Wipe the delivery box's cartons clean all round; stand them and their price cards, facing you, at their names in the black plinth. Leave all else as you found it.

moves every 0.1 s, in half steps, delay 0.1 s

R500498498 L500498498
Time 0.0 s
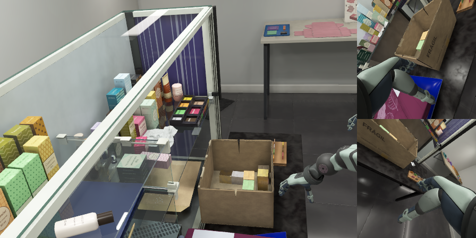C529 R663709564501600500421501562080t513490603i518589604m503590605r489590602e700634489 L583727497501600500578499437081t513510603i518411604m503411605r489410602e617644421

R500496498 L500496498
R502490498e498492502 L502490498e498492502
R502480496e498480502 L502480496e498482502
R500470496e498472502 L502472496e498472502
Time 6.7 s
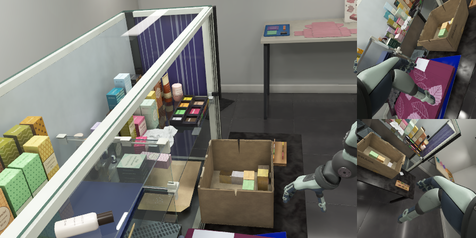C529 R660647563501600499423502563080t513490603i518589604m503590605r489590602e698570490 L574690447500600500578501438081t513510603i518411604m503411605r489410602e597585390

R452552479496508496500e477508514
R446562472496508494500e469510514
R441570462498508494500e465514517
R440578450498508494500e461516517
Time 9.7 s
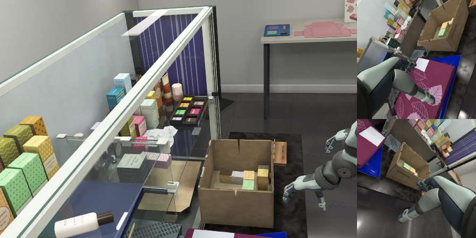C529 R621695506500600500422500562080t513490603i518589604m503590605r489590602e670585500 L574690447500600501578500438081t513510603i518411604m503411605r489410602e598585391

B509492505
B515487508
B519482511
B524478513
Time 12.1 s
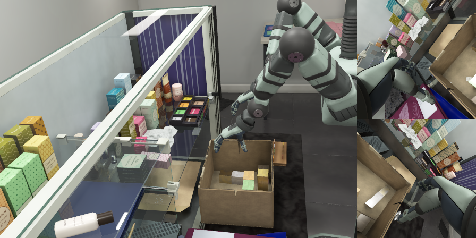C529 R548696600500600500404500527080t513490603i518589604m503590605r489590602e594585614 L527690527500600500596500473081t513510603i518411604m503411605r489410602e570585485

B524479513
B519483510
B513487508
B508492505
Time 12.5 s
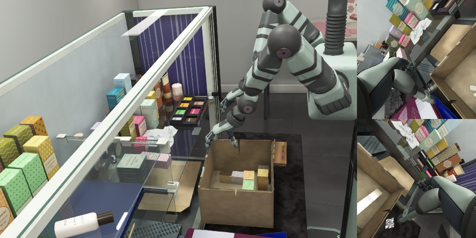C529 R539696607500600500403500524080t513490603i518589604m503590605r489590602e585585623 L520690534500600500597500477081t513510603i518411604m503411605r489410602e566585492

hold
hold
hold
hold
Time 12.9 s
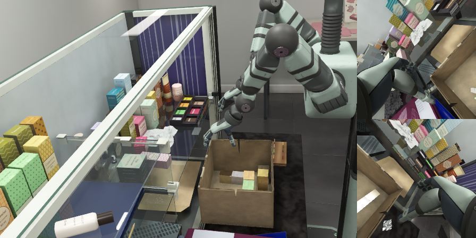C529 R538695608500600500403500523080t513490603i518589604m503590605r489590602e585585623 L520690534500600500597501477081t513510603i518411604m503411605r489410602e566585493

hold
hold
hold
hold
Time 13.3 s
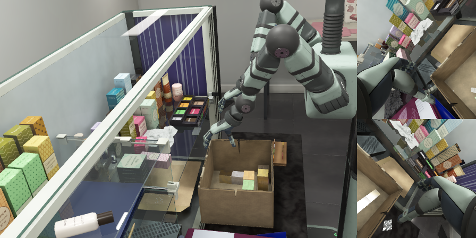C529 R537695608500600500403500523080t513490603i518589604m503590605r489590602e584585623 L519690534500600500597500477081t513510603i518411604m503411605r489410602e565585493

hold
hold
R507508510t500502501i500498501m500498500r500498500
R512520521t500505501i500495501m500495500r500495500
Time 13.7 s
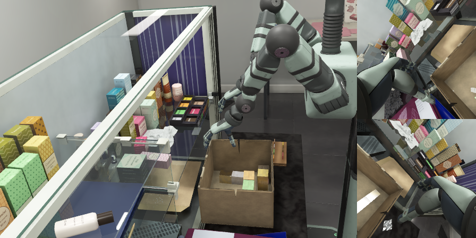C529 R538695608500600500403500523080t513490603i518589604m503590605r489590602e584586624 L520690534500600500597501477081t513510603i518411604m503411605r489410602e566585493

R517534535t500508501i500492501m500492500r500492500
R523548546t500510500i500491500m500490500r500490500
R530562558t500510500i500490500m500489500r500489500
R535570566t500511500i500490500m500489500r500489500
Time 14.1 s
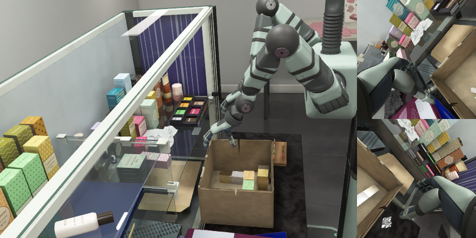C529 R542705616500600500403500523067t513500604i518579605m503580605r490580602e578593631 L520690534500600500597500477081t513510603i518411604m503411605r489410602e565585493

R535572570t500511500i500489500m500489500r500489500
R537572569t500512500i500489500m500489500r500489500
R543570563500498502500t500511500i500489500m500489500r500489500
R552568556t500510500i500489500m500488500r500489500
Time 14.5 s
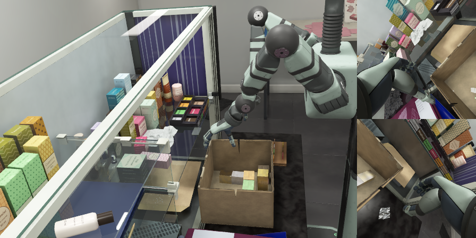C529 R549721631500600500403500523040t513513604i518566605m503566605r490566602e575608650 L520690534500600500597500477081t513510603i518411604m503411605r489410602e566585493

R561562546t500510500i500495500m500490500r500495500
R571560537t500503500i500495500m500495500r500495500
R574554527t500503500i500496500m500497500r500496500
R574550521t500502499i500497499e546596577
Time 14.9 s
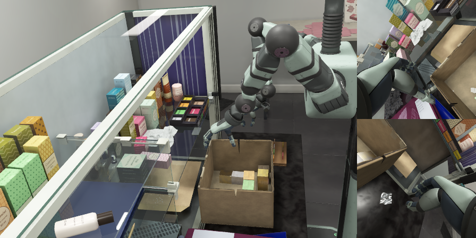C529 R563735641500600500403500523022t513522605i518557606m503556605r490558602e581626670 L520690535500600500597500477081t513510603i518411604m503411605r489410602e566585493

R572548519t501512497i500493498m500496499
R576548521t500502500i500499500m500499500
R576548525t500504499i500497500m500498499
R574552523t499495501i500503501m500501500e568590529
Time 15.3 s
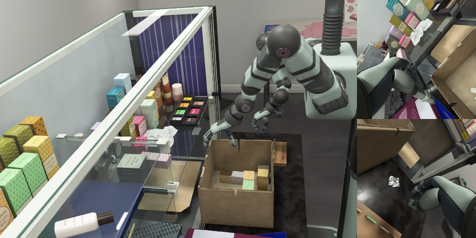C529 R580746645500600500403500523013t513528603i518552605m503553605r490555602e595651682 L520690535499600500597501477081t513510603i518411604m503411605r489410602e566585493

R563556517t500497501i500501500e576570527
R547558513e565556515
R531554506e532546500
R516548501500500500500e503536490
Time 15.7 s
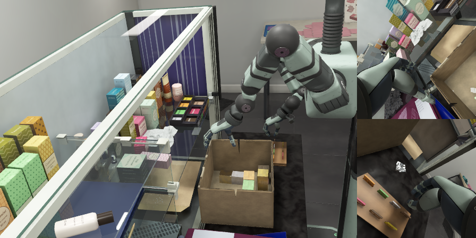C529 R592759650499600500403499523017t513524604i518554605m503554605r490555602e608665684 L520690535500600500597500477081t513510603i518411604m503411605r489410602e565585493

R504538498
R500526498
R502514498
hold
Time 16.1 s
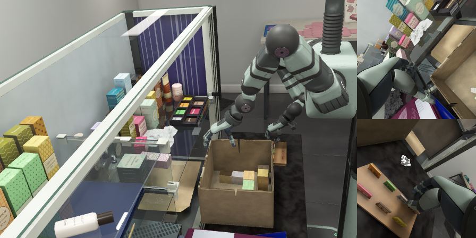C529 R593767650499600500403500523017t513524604i518554605m503554605r490555602e607669682 L520690535500600500597500477081t513510603i518411604m503411605r489410602e565585493

hold
hold
hold
hold
hold
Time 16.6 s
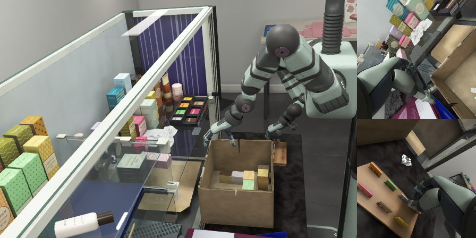C529 R593767650500600500403500523017t513524604i518554605m503554605r490555602e607669682 L520690535500600500597500477081t513510603i518411604m503411605r489410602e565585493

R500500496
hold
hold
hold
R502506496
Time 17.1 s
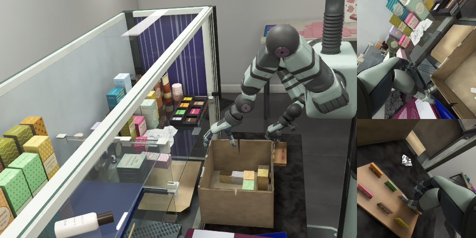C529 R593767649499600500403500523017t513524604i518554605m503554605r490555602e606670682 L520690535500600500597500477081t513510603i518411604m503411605r489410602e565585493

R500516494
R500524494502500498500
R500528496
R500524498
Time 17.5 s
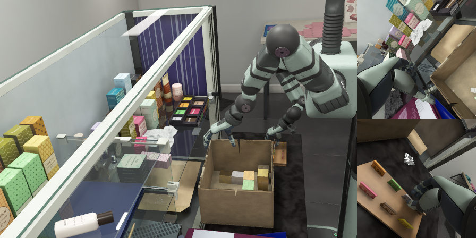C529 R593772648501600500403500523017t513524604i518554605m503554605r490555602e605673679 L520690535500600500597500477081t513510603i518411604m503411605r489410602e565585493

R502516500
R502508498
hold
hold
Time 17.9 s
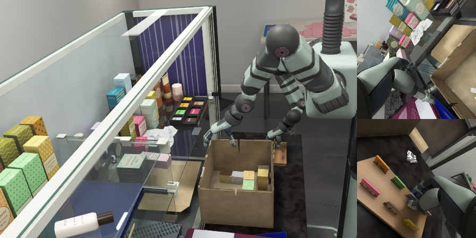C529 R593775648501600500403501523017t513524604i518554605m503554605r490555602e605674678 L520690535500600500597500477081t513510603i518411604m503411605r489410602e565585493

hold
Rt500504500i500498500m500497500r500496500
R502498500t500505500i500497500m500496500r500495500
Rt500505500i500497500m500496500r500495500
Rt500505500i500496500m500496500r500495500
Rt500505500i500496500m500496500r500495500
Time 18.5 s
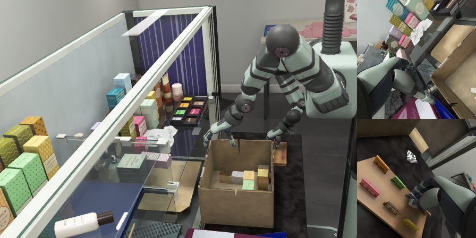C529 R593775648501600500403500523009t513529605i518551605m503550605r490550602e605674679 L520690535500600500597500477081t513510603i518411604m503411605r489410602e565585493

Rt499500500i500496500m500496500r500494500
Ri500496500m500495500r500495500
Ri500496500m500495500
Rt500499500i500496500
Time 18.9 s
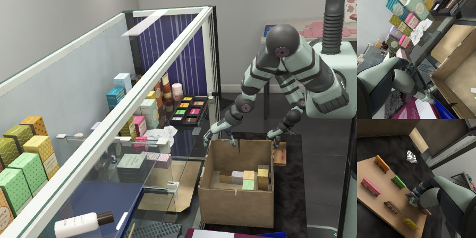C529 R593775648501600500403500523003t512529605i518546605m503545605r490543603e605674679 L520690535500600500597500477081t513510603i518411604m503411605r489410602e565585493

Rt501504499i500499500m500500499
Rt501509498i500498499m500500499r500497500
Rt501511497i500497498m500499499
Rt501508497m500497499
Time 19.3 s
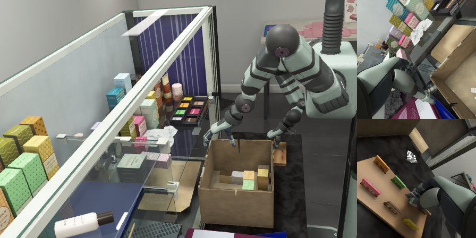C529 R593775648501600500403500523000t513531604i518544605m503544605r489541603e605674679 L520690535500600500597500477081t513510603i518411604m503411605r489410602e565585493

R502496498m500496499
R500492498t500507498
R498484498
R494474496i499496499
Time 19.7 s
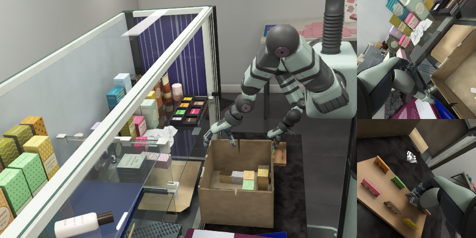C529 R592773648501600500403500523000t512532604i518544605m503544605r490540602e604673679 L520690535500600500597500477081t513510603i518411604m503411605r489410602e565585493

R483460493498500502500
R469448490
R455438485
R443432482e483428517
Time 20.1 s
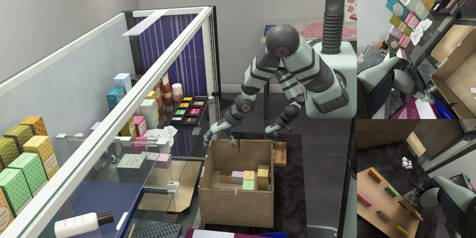C529 R587764647500600500403500523000t512532604i517544605m503543605r490540602e602664682 L520690535500600500597501477081t513510603i518411604m503411605r489410602e565585493

R434430481e485418515
R430428479
R432426477
R432424475e459398481
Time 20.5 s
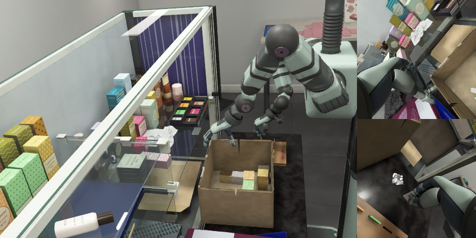C529 R572748643499600500403500522000t512532604i517544605m503543605r490540602e598645684 L520690535500600500597500477081t513510603i518411604m503411605r489410602e565585493

R432426477e430386451
R434428479500500498500e431396435
R438428474498500498500e449412436
R443428466e461424439
